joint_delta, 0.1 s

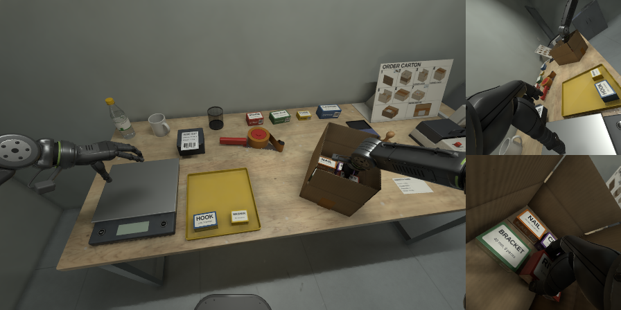R joints 87 59 -122 82 64 -48 66, 531 -427 950, -25 1 -97, 86 -46 -23, 44, tips 12 10 104, 17 67 105, 3 67 105, -10 67 102, -23 65 91. L joints -12 80 8 116 113 -48 -44, 439 300 1131, 15 -21 -97, -56 79 -26, 81, tips 12 10 103, 18 -89 104, 3 -90 105, -10 -90 102, -23 -88 86. Torso joints 872. Base. Head 0 49. Camera 132 0 1540, 66 0 -75, 0 -100 0

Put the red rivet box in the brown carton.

R469475487465490538521485t501534491i500482497m501490498r500496499l501497500 L498500503500500499501500t500500500i500500500m500500500r500501501l500500500 B500500500 E500500
